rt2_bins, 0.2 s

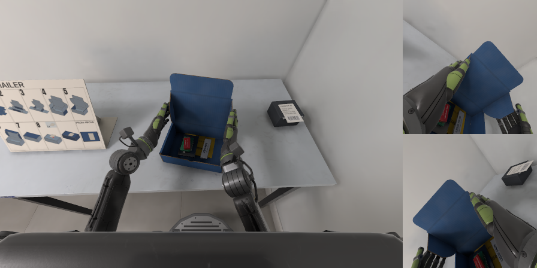R 435 -35 990, 71 68 -16, 69 -73 -4, 30, tips 55 104 74, 27 144 96, 4 153 102, -18 144 98, -40 123 85. L 446 74 984, 32 -93 -16, -94 -33 4, 29, tips 55 -104 74, 27 -142 98, 4 -153 102, -18 -144 98, -40 -123 85. Base. Head 0 55. Camera 92 1 1419, 57 0 -82, 0 -100 0

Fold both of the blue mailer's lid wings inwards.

0 133 128 128 128 130 125 178 128 128 128 128 129 127 128 128 128 128 128 128 128 128 128 126 122 127 128 128 137 183 128 128 128 128 128 128 128 128 128 128 128 128 128 128 128 128 128 128 128 128
